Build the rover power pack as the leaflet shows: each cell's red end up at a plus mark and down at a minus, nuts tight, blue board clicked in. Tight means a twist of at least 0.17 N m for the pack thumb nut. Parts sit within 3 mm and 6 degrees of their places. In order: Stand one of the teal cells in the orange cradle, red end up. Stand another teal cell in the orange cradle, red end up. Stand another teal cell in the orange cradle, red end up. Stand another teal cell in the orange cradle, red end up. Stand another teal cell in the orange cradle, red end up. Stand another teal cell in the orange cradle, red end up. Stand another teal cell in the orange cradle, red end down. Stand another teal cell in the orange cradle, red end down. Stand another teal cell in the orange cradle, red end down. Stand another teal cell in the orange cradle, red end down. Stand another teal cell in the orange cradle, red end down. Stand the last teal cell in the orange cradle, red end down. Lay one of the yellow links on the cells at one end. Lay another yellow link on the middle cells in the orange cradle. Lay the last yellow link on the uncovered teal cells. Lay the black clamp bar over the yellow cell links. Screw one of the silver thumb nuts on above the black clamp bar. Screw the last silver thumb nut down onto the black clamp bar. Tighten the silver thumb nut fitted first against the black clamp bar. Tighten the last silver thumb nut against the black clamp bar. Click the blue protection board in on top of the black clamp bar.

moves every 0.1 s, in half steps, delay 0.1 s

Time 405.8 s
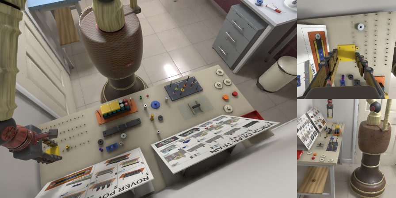C561 R409662282499600499466501594045e429535371

R600500600502506498500
R600500600502504498500
R600498600
R600498600502502498500
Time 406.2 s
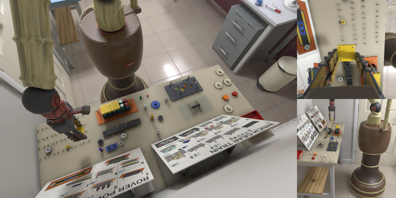C561 R430662303499600499469501595045e439523383

R600498600502500498500
R600498600502498498500
R600500600502494498500
R596500597502490498500
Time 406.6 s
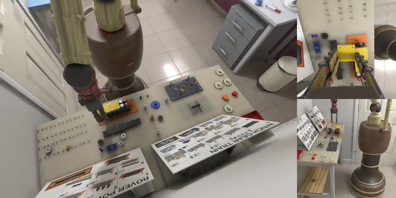C561 R453663326499600499469500595045e451513398

R584504586502490498500
R566510567500490498500
R541526542
R520536519
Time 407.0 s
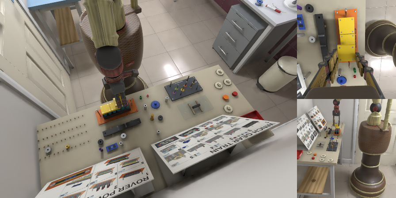C561 R469665342499600499462501593045e458511404

R505528505
R500510500
hold
hold
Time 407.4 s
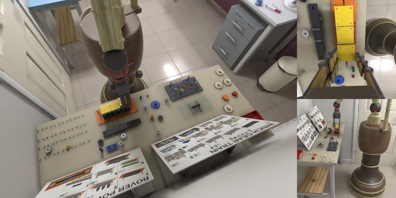C561 R471670343500600500462500593045e458513402

hold
R502498500
R502500500500498500500
R502504502
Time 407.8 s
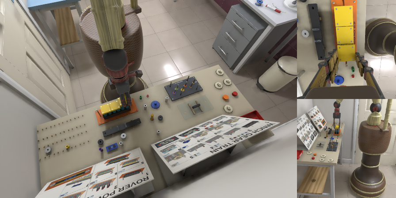C561 R471670343500600500462500593045e459513401

R500506502
R500508502
R498508502
R499508504
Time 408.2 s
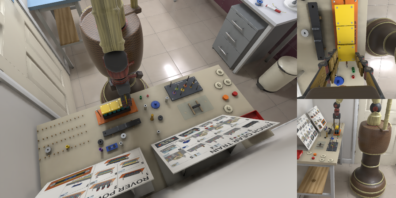C561 R471671343500600500461500592045e459514400

R499508504
hold
hold
hold
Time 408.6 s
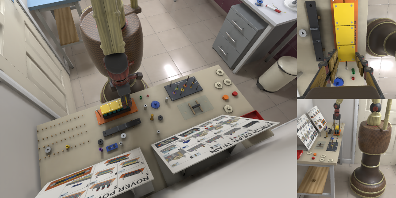C561 R471673343500600500461500592045e459515399

hold
hold
R500498500
R498498500
hold
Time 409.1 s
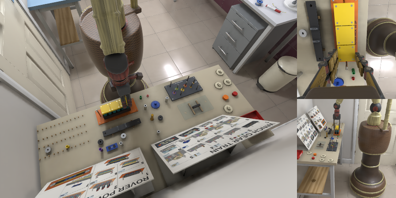C561 R471674343500600500461500592045e459515399

hold
hold
R500498502500500500510
R500498502500500500508
hold
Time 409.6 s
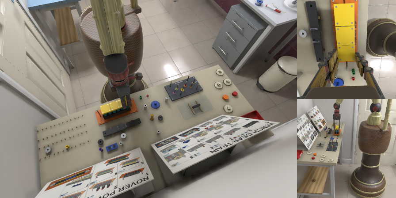C561 R471674343500600500461500592046e459515399

hold
R500496502
hold
R500484502
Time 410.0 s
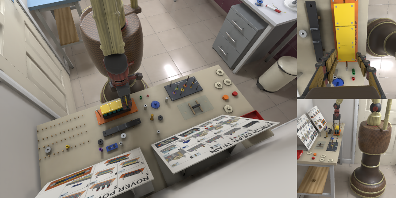C561 R471674343500600500461500592053e459516399

R500462502
R497446490500500500481
R495446473
R491462442500502500500
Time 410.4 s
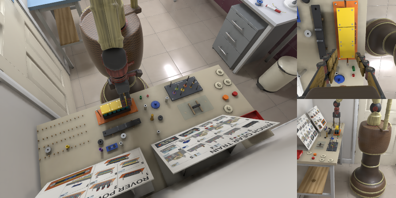C561 R470665341500600499461500592043e458511403

R487484414
R483508399
R482528403
R486540424
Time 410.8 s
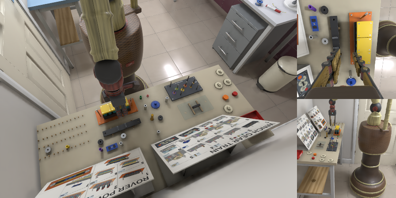C561 R468665324500600500462500593034e457515395

R492544453
R497534477498500500500
R499516494
hold
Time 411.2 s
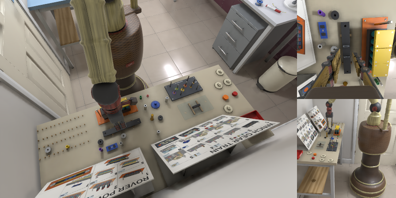C561 R466674314500600501462499593034e457525383

hold
R501496504
hold
hold
R502496502
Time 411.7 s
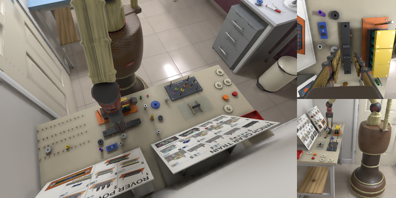C561 R466674314500600500462500593034e457525383

hold
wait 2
R503526504
R507554507
R505568507
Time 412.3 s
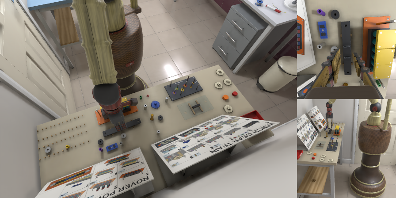C561 R467677314500600500462500593034e457526383

R502556502
R499532504
R499510504
hold
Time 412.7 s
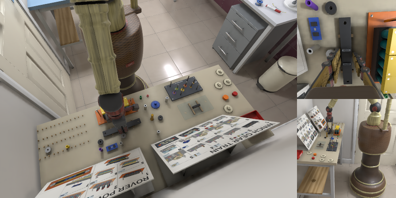C561 R467688315500600500462500593034e458533377

R501496504498500500466
hold
hold
hold
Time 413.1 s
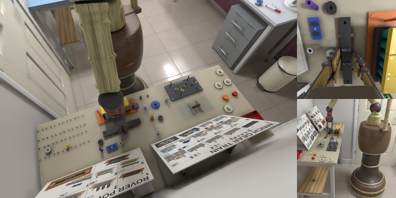C561 R467687315500600500462500593034e458533377

hold
hold
hold
hold
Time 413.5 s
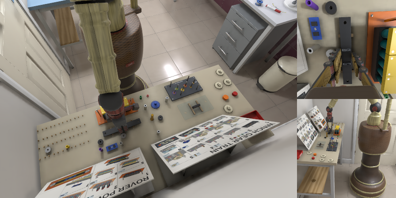C561 R467687315500600500462500593027e458533377

hold
hold
R500474502
R500446502
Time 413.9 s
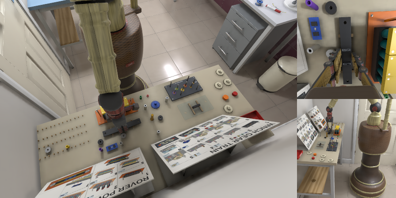C561 R467686315500600500462500593027e458532378

R500410502
R499392504
R497398508502498500500
R494422517
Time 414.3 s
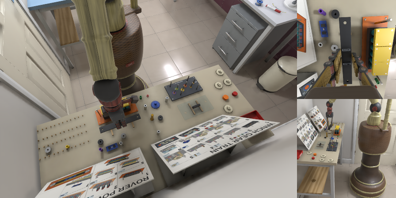C561 R467669315500600499462501593027e457523385

R484456542502498500500
R475480567
R464496590
R463500594
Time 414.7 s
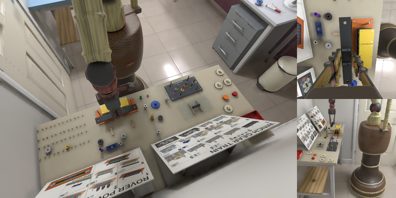C561 R463662325500600499461501592027e455515395

R472514575502502500500
R484522544
R494518517
hold
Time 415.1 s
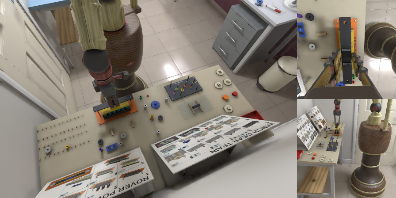C561 R458666338500600500462500592027e452512401

hold
hold
hold
hold
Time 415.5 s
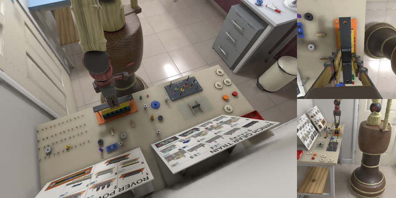C561 R458666338500600500462500592027e452512401

R502498502
R501500504
R501502504
R501504504
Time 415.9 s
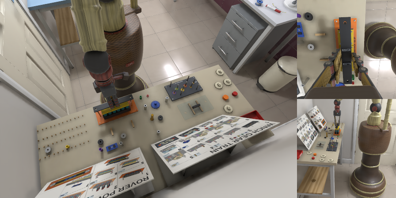C561 R458666338500600500462500592027e452512401

R502506502
R500506502
R500506502
R499506504
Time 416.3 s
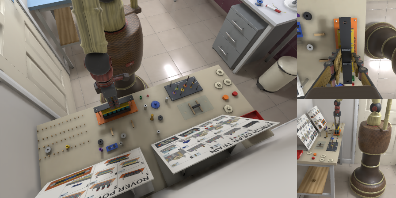C561 R458668338500600500462500592027e452513400

R499506504
R500506502
R500506502
R500506502
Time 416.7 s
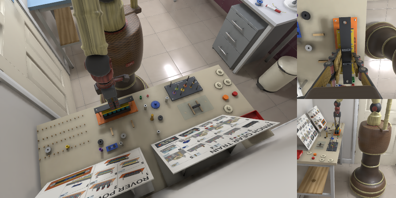C561 R458670338500600500462500592027e452515398

hold
R502500502
hold
hold
